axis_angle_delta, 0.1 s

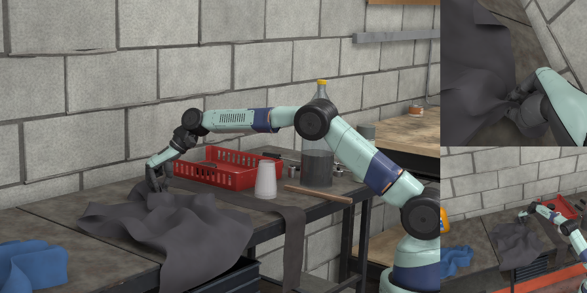R 724 -324 944, 0 0 -100, 100 5 0, 0, tips 15 35 124, 24 49 125, 6 50 125, -10 43 56, -22 42 51. Camera 687 1647 1524, -7 -97 -22, -100 7 2

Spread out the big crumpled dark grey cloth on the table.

position: 0.0 0.0 -0.1; thumb: 0.6 4.2 -2.2; index: -0.8 -2.0 -1.0; middle: -0.2 -1.9 -1.2; ring: 0.0 0.0 0.0; little: 0.0 0.0 0.0
